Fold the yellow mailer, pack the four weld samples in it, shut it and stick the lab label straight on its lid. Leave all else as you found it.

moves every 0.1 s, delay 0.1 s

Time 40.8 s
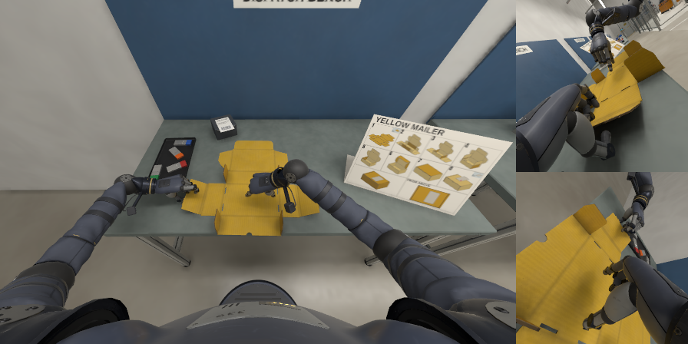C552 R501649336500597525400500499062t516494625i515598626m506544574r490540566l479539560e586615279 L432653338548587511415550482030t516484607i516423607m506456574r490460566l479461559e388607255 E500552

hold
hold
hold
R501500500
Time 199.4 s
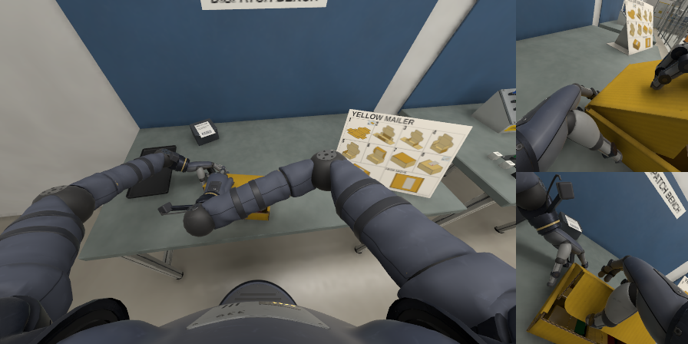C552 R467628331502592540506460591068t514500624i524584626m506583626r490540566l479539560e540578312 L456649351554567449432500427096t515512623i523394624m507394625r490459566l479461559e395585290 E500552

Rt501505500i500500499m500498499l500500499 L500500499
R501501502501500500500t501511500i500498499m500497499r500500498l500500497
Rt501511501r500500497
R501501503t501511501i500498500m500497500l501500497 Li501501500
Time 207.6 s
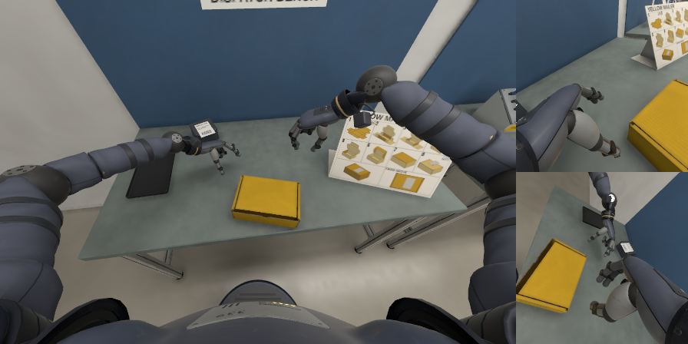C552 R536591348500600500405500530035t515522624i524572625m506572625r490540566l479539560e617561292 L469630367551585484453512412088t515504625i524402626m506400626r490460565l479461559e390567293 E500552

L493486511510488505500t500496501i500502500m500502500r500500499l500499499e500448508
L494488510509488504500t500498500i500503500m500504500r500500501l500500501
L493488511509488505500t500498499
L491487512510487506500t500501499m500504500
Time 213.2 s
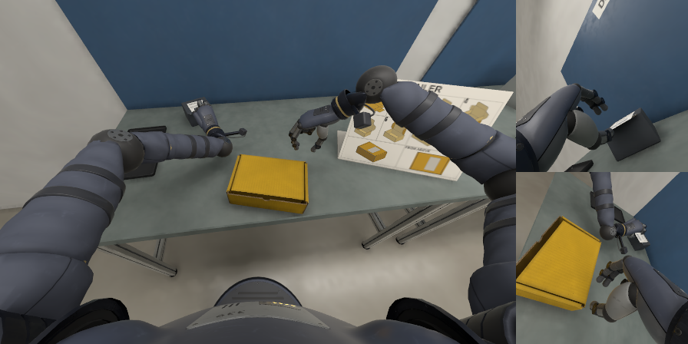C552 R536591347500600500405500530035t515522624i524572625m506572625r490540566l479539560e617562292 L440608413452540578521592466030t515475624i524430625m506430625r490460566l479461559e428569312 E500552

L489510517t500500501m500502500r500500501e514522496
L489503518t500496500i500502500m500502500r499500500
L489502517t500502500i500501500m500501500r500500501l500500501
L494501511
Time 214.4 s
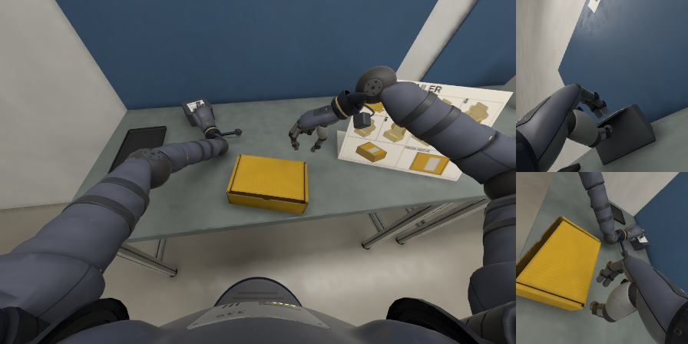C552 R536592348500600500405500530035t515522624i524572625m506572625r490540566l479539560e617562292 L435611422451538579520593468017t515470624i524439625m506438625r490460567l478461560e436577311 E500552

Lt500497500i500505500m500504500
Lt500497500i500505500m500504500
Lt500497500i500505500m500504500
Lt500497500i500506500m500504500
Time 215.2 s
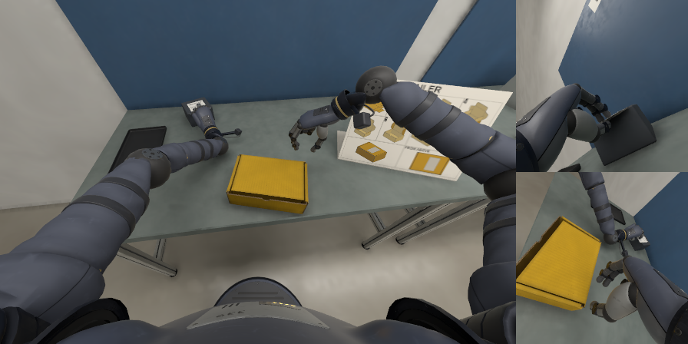C552 R536592348500600500405500530035t515522624i524572625m506572625r490540566l479539560e617562292 L435611422451538579520593468002t515462624i524445625m506446626r490460567l478461560e436577312 E500552

Li500499500
Lt500499500m500501499
Lt500494498i499504499m500507498r500500498l501500499
Lt501486494i498508497m499510496r500500497l501500497
Lt502480491i498510496m499512494r500500497
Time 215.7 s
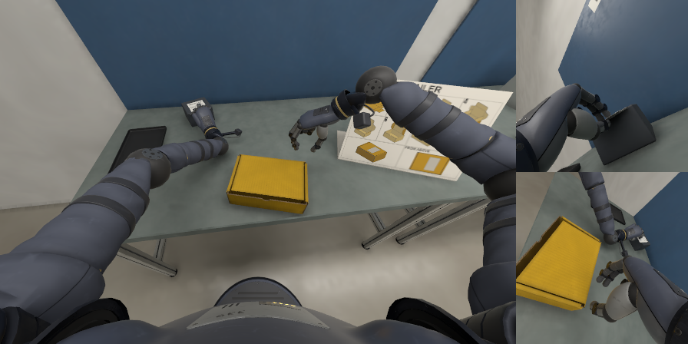C552 R536592348500600500405500530035t515522624i524572625m506572625r490540566l479539560e617562292 L435611422451538579520593468000t516460624i523446625m507446626r490460565l479461559e436577312 E500552

L500499499i499508497r500500497l501500497
L503494495m499512494r500500497l501500497
L507487489t501483493r500500497
L512479481501501500500i498508497r500500497l500500498
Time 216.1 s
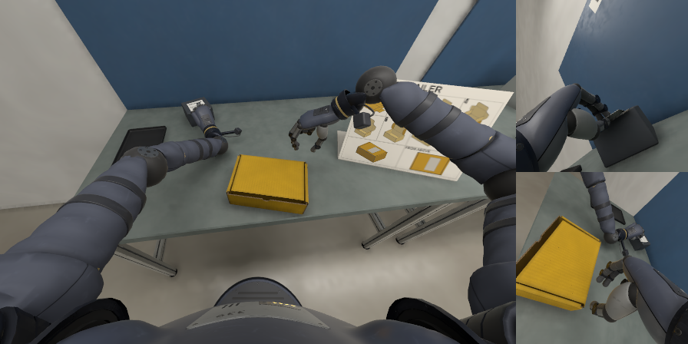C552 R536592347500600500405500530035t515522624i524572625m506572625r490540566l479539560e618562291 L436608420451538579520593468000t516457623i524446625m507447625r490460561l479461555e432574311 E500552

L511472478r500500497l500500498
L512466477503501502500i498509496l500500498
L513463474505502503500e479473500
L514473463505506502500m499509495r499499498l500499499e475475497
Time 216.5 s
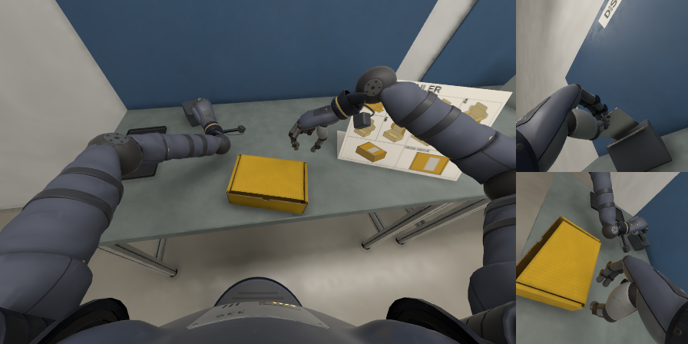C552 R536592348500600500404500530035t515522624i524572625m506572625r490540566l479539560e617562292 L442594410452533581517594472000t516457623i524447624m506448625r491460558l479461553e421563312 E500552

L515486452503509501500e468482491
L514494448502511501500e467494488
L514497448502512501500i498508497r500499499l500499499e467502485
L515500448502513500500e469511483
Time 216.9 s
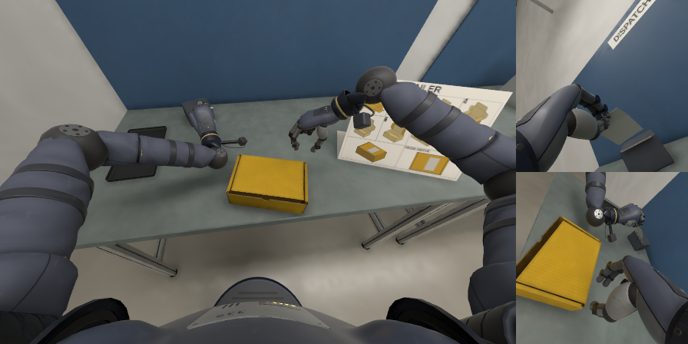C552 R536591348500600500404500530035t515522624i524572625m506572625r490540566l479539560e617562292 L449590389466530589511595472000t516457623i524447624m506448625r490459557l478460552e407559307 E500552

L515500448502513500500e469517480
L515499448502513500500r500498499l500499499e472519479
L515499448502513500500e474521477
L515500448502513501500e478522477
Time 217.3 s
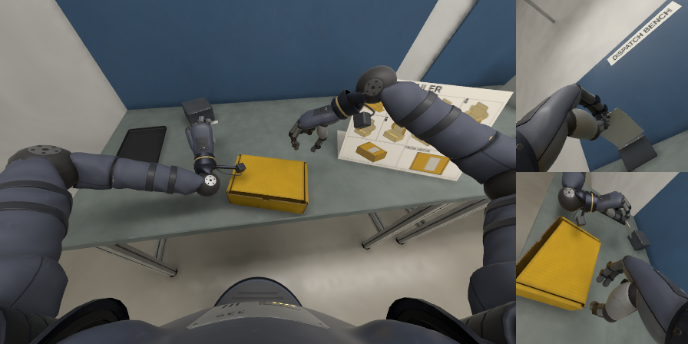C552 R536592348499600500405500530035t515522624i524572625m506572625r490540566l479539560e617562292 L457590366484528595506596472000t516457623i524446625m506448625r490457556l478458551e395567297 E500552

L515500448502513501500e480519478
L515499449502513500500e485514482
L516499449502513500500e488515482
L521499451502512500500e494519486
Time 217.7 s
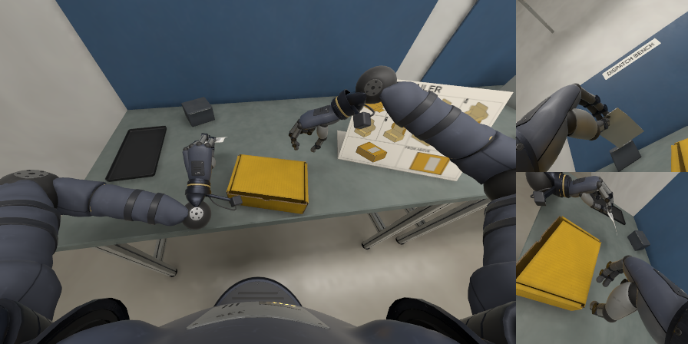C552 R536591348500600500405500530035t515522624i524572625m506572625r490540566l479539560e617562292 L465590343502526597500597474000t516457623i524446625m506448625r490457556l478458550e388574289 E500552

L527500455502511500500e505524492
L537503466502508500500e519532501
L547504476501505500500e534539508
L552504484e544543508
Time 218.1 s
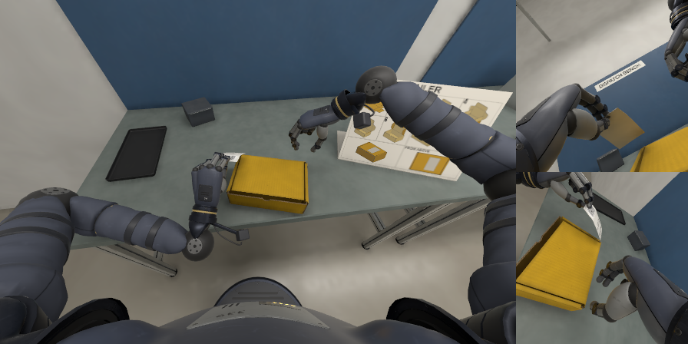C552 R536591348500600500405500530035t515522624i524572625m506572625r490540566l479539560e617562292 L482591328513524596497597476000t516457623i524446625m506448625r490457556l478458550e396588289 E500552

L553504488e549544503
L553504489
L549503490e550529501
L530501494e530518498
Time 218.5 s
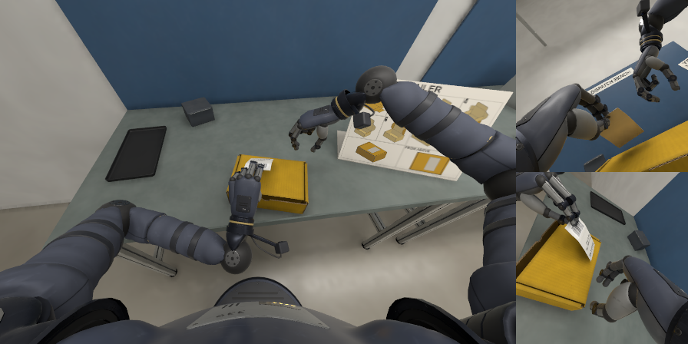C552 R536591348500600500405500530035t515522624i524572625m506572625r490540566l479539560e617562292 L505592324513524596497597476000t516457623i524446625m506448625r490457556l478458550e418604291 E500552

L510501498
hold
hold
hold
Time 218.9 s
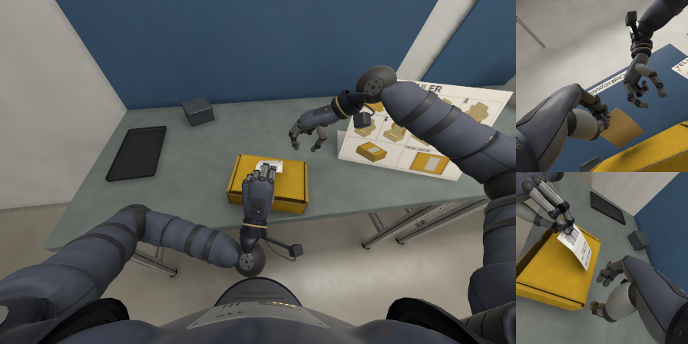C552 R536591348500600500405500530035t515522624i524572625m506572625r490540566l479539560e617562292 L507593323514524596497597476000t516457623i524446625m506448625r490457556l478458550e421606290 E500552

hold
R485504494500503500500t500502500m500499500 L498508501499501504500t500484493i498509496
R469507489500506499500t500506499i500498500m500497499r500500498l500500498 L497517502499502507500
R462508487500506499500t500504500i500496500m500496500r499500500l501500500 L496518500499502506500
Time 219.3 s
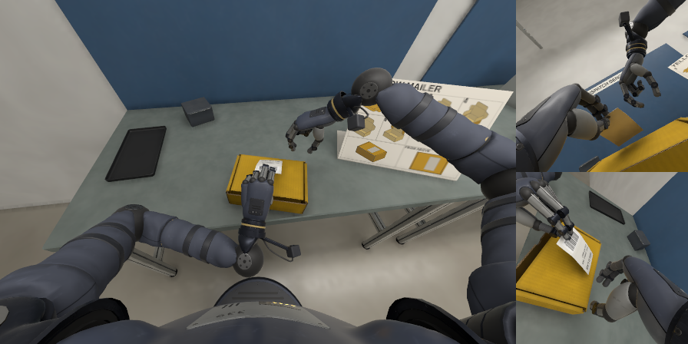C552 R529593345500600500406500534032t515524624i524571625m506571625r490540566l478539559e615562294 L506596324514526596491596475000t516457623i523447625m506448625r490457556l478458550e418606289 E500552

R462508490501506500500t500501500i500500501m500499500r500500501 L497515497498501502500
R464511494t500504499i500499500m500498500r500500499l500500499 L500513494498500500500
R467512499500502500500t500501500m500499500r501500500l500500501 L501512494498500501500e502503497
R480508501t500504499i500497499m500498499r500500499l500500499 L500507497
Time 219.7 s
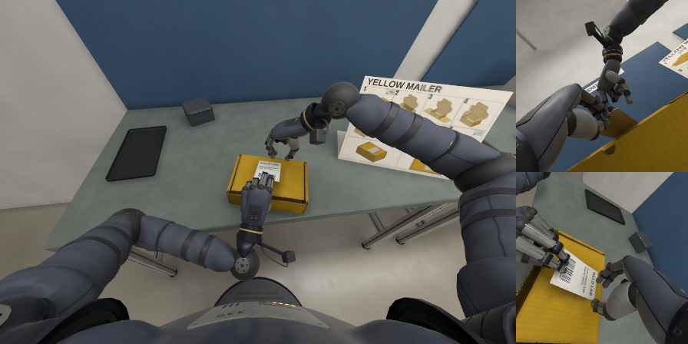C552 R514598342501600500408501539026t515528624i523569625m506568625r490540565l479539559e606565301 L506603322514529595489595473000t516457623i523447625m506448625r490457556l478458550e417607288 E500552

Rt500499500i500499500m500500501r500500501l500500501
R500500499t500504500i500497500m500498500r500500499l500500499
Rt500505499m500497499r500500497l501500497 L501500499
R500500500t500497501i500500501m500501500r500500501l500500501
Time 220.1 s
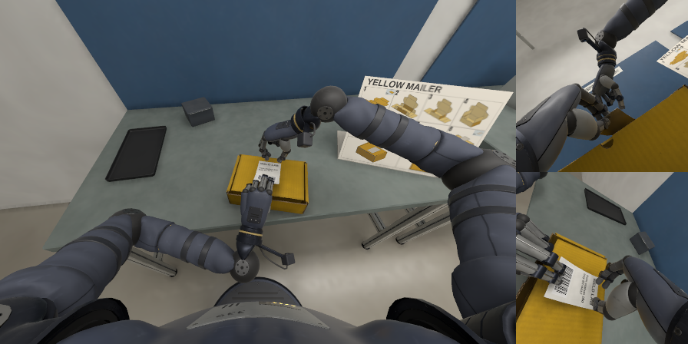C552 R512598342501600500408500540020t515531623i523566625m506566625r490540564l479539558e605565302 L506603322514529595488595472000t516457623i523447625m506448625r490457556l478458550e417607288 E500552

Rm500502501
R499500501r500500502l500500502 L499500500
R499499501
Ri500500499 Lt499485494
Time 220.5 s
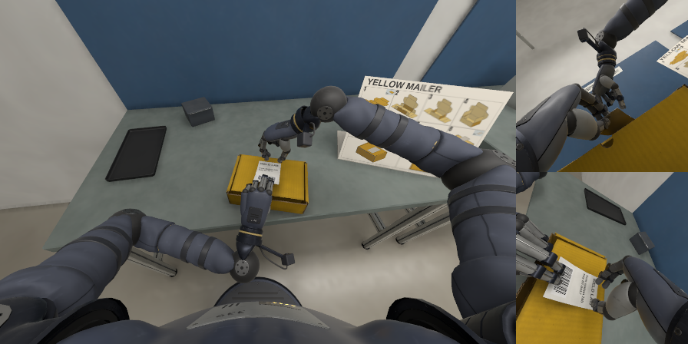C552 R512598342501600500408500540027t515526624i524567626m506568626r490540566l479539560e605565302 L506603321514529595488595472000t516457623i523447625m506448625r490457556l478458550e417607287 E500552

hold
hold
hold
R494516500
R489530500 L500500501
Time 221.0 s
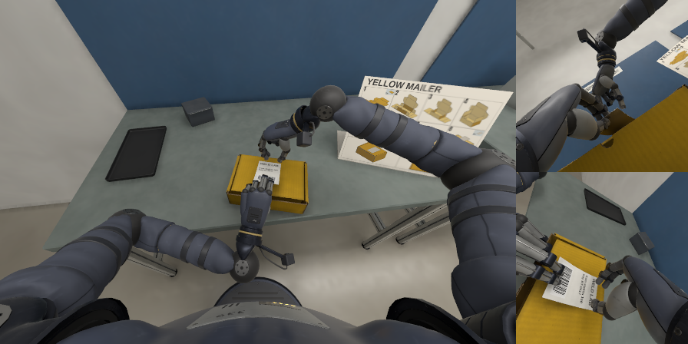C552 R511601343501600500408500540027t515526625i524567625m506568626r490540566l479539560e604566302 L506603321514529595488595472000t515458623i523447624m506448625r490457556l478458550e417607288 E500552

R491527500
R497516501
R501508500 L500500500
hold
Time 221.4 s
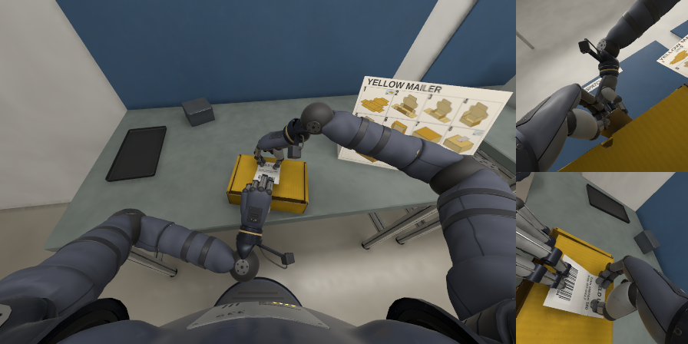C552 R508607343500600501408500540027t515525624i524567625m506567625r490540566l479539560e603570303 L506603322514529595488595472000t515458623i523447624m506448625r490457556l478458550e417607288 E500552

hold
hold
Rt499501500
Lt500488495i499506497m499507496
Lt500496499i500502499m500502499
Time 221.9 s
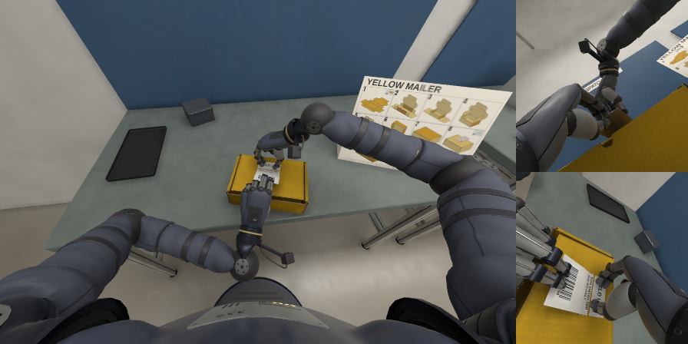C552 R508607343500600501408500540027t515525624i524567625m506567625r490540566l479539560e603570303 L506603322514529595488595472000t515458623i523447624m506448625r490457556l478458550e417607288 E500552

Lt500501500i500499500m500499500
Rt499502500 Lt500502500i500498500m500498500
Rm501501501 Lt500503500i500497500m500497500
Lt500504500i500495500m500495500
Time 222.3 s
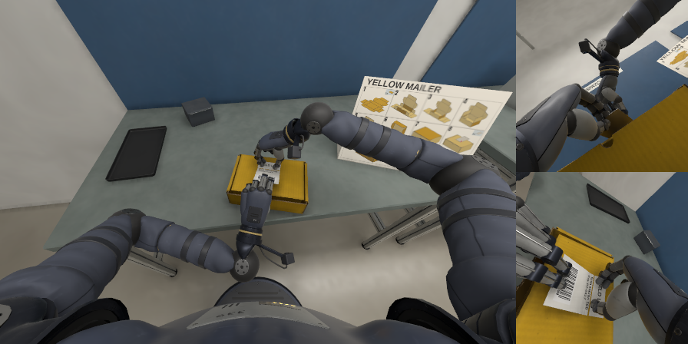C552 R508607343500600501408500540027t515525624i524567625m506568625r490540566l479539560e603570303 L506603322514529595488595473000t516461624i524445624m506446625r490457556l478458550e417607288 E500552

Lt500511500i500491501m500489500r500502504l500502504
Rm500501501 Lt499513500i500492501r500501504l500501503
Lt499512500r500502507l501502505
Lt499509500i500498500
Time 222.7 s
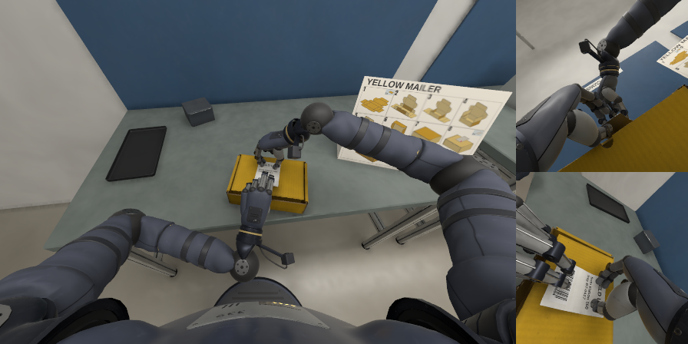C552 R508607343500600501408500540027t515526624i524567625m507568625r490540566l479539560e603570303 L506603322514529595488595473023t516473624i524436625m506435625r490459560l478460554e417607288 E500552

Li500499500r500500504l500500502
Lr500500502l500500502
Lt498503501r500500502
hold
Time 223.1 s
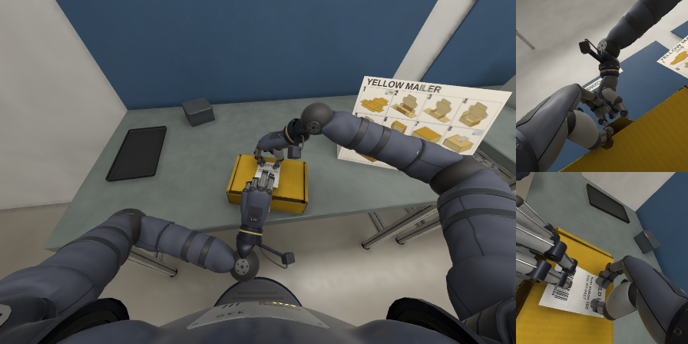C552 R508607343500600501408500540027t515526624i524567625m506568625r490540566l479539560e603570303 L506603322514529595489595472025t516475624i524435625m506435625r490459565l478461557e417607288 E500552

Lt498502501r500500501l500500502
Lt498501501
hold
Lt498500500l501500501
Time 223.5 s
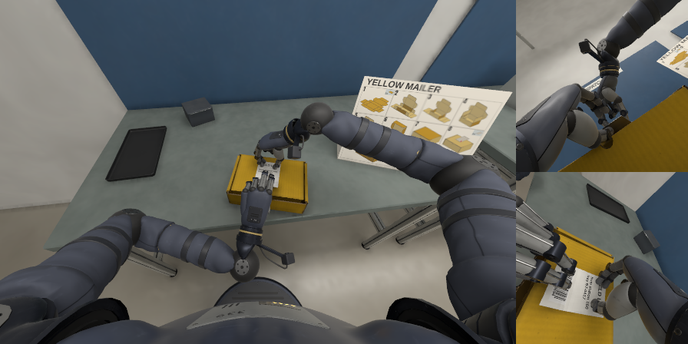C552 R508607343500600501408500540027t515526624i524567625m506568625r490540566l479539560e603570303 L506603322514529595488595472025t515475625i524435625m506435625r490459566l478461559e417607288 E500552

Lt498500500
L499500501
Rm500502501 L498499495t498499500
Rm500502502 L497497489499499500500i500499500m500499500
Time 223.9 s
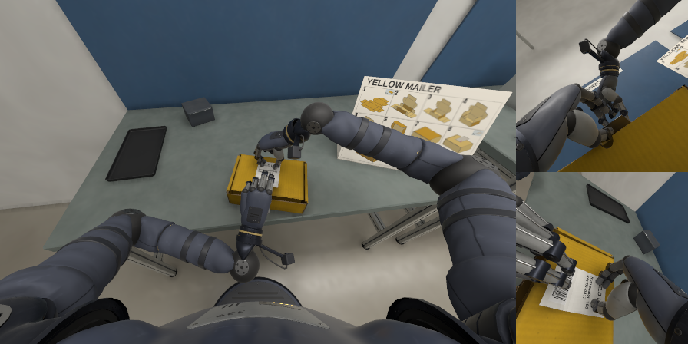C552 R508607343500600501408500540027t515526624i524567625m507568625r490540566l479539560e603570303 L506603321514529595488595472026t516476625i524435625m506435625r490459566l479461560e417607287 E500552

L497493483498500499500
Rt497502499 L495489479498501498500i500498500m500498500
Rt496501499 L484487484499500497500t498496498
Rt495500500 L471486491500500496500i500497500m500497500
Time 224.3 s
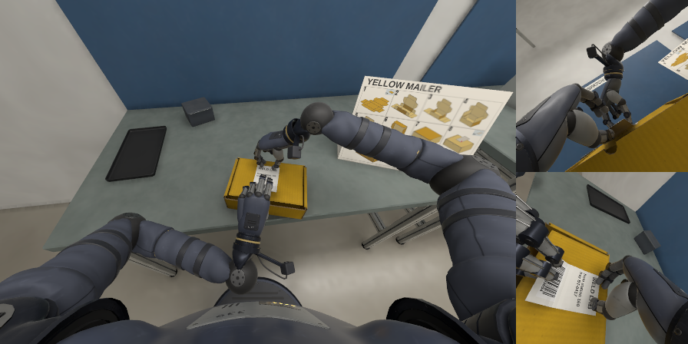C552 R508607343500600501408500539023t516528624i524567625m507566625r490540566l479539560e603570303 L502600315514531594491595471031t515479626i524433625m506433625r490459566l479461560e415609285 E500552

Rt496498500i500501501m499505502 L458488500501500496500i500498500
L449491509502500497500t497498498i500497500m500497500
R501508501t498497501 L447494516t499501499e444464484
Rt499497501 L449496519500500499500t500505499i500496500m500496500e448459482
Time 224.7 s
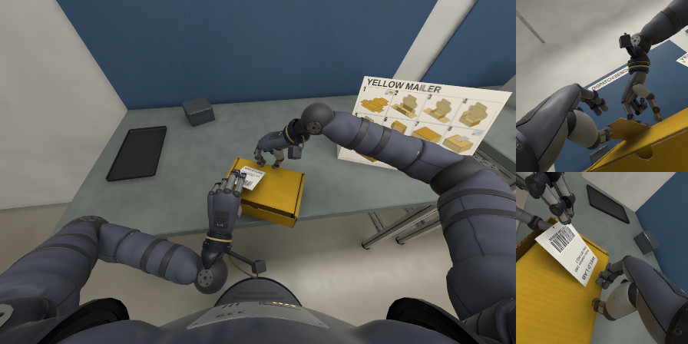C552 R508607343500600501408499540024t514528624i523566625m506567625r490540566l479539560e603570303 L482596318516528595495596473030t513474623i524430625m506430625r490459566l479461560e394598279 E500552

Rt499497501m500505502 L451497521499500499500t501505500e453458478
Rt499496501 L452498523498500500500t501507500i500495500m500495500e458458474
Ri501503500 L452497524t501506500e463458471
Rt500495501m501505501 L455496522498499500500t501505501i500498500
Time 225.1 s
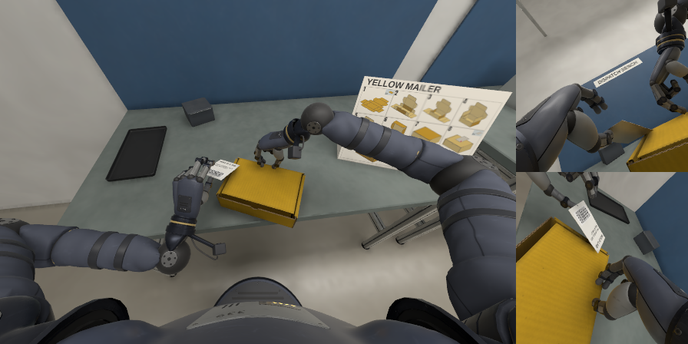C552 R508607343500600501408499540024t514528624i523567625m506567625r490540566l479539560e603570303 L460594327516529594495596471042t514482623i524425625m506425625r490459566l479461560e375579267 E500552

L472497513t501503501
Rt500494501m501506501 L491499505t501502501
L500500502
Lt501500500
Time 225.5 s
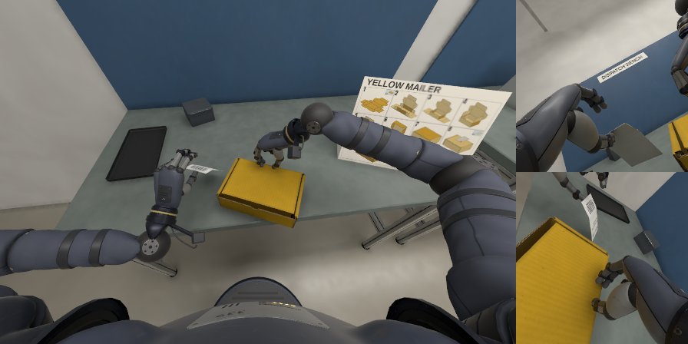C552 R508607343500600501408500540026t515528624i524568625m507569625r490540566l479539560e603570303 L453593330516531594496595470046t515485624i524424625m506424625r490459566l479461560e370573262 E500552

Rt500493502i500501501 Lt501499500
Rm500503502 Lt500498500
L501501501
Rt500492501i499502500m500501501 L502501502t500498500
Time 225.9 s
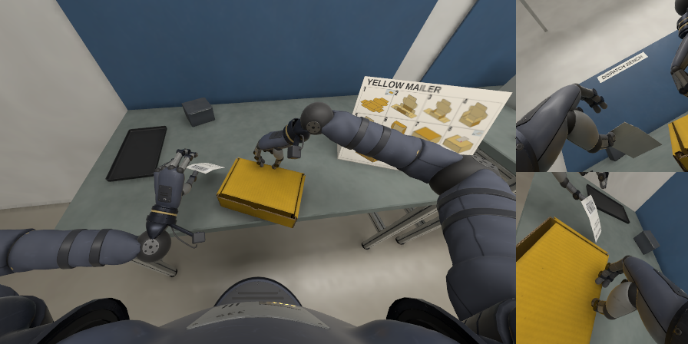C552 R508607343500600501408500540027t515527625i524568626m507570626r490540566l479539560e603570303 L453593330515531594496595470045t515484624i524424625m506424625r490459566l479461560e371573262 E500552

hold
Rt500492501m499501501 Lt500498500
Rt500492501m499501501
Ri501500500m499501500 Lt500499501
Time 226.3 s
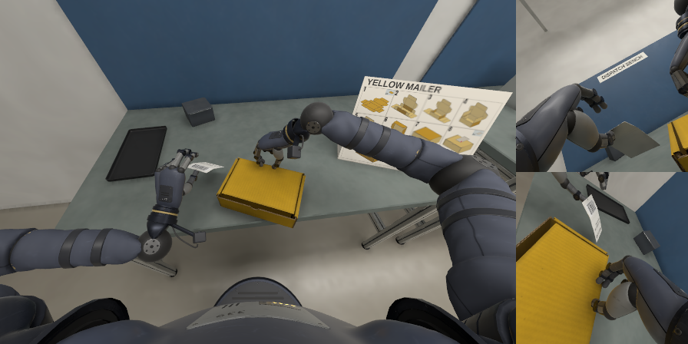C552 R508607343500600501408500539028t514527624i523569626m506569626r490540566l479539560e603570303 L453593330515531594496595470043t516482624i524424625m506424625r490459566l479461560e371574262 E500552

R503508500499500500500m500501500
Rt501492501i500499500m500500501
Ri500499500 Lt499500500
Rm500499500
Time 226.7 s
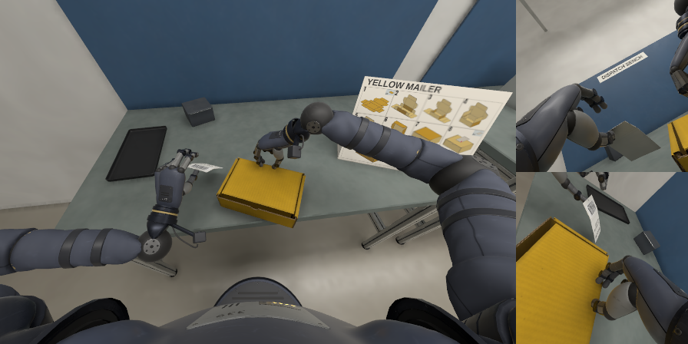C552 R508607343500600501408499539028t515526624i524568626m506569626r490540566l479539560e603570303 L453593330515531594496595470043t515482625i524424625m506424625r490459566l479461560e371574262 E500552

hold
hold
Rt501492501
Lt500500499
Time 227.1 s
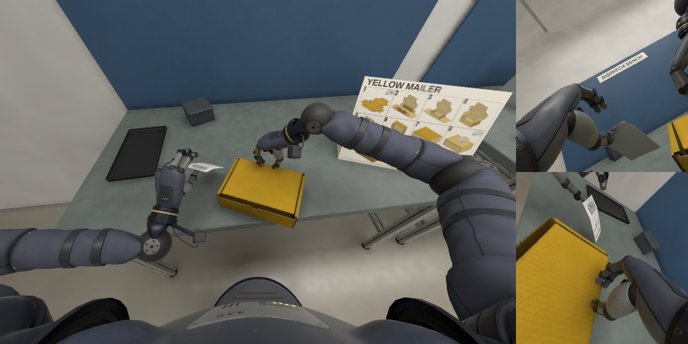C552 R508607343500600501408499539028t515526624i524568626m506569626r490540566l479539560e603570303 L453593330515531594496595470043t515482625i524424625m506424625r490459566l479461560e371574262 E500552

Rm500499500
Ri500499500
Lt500501500
hold
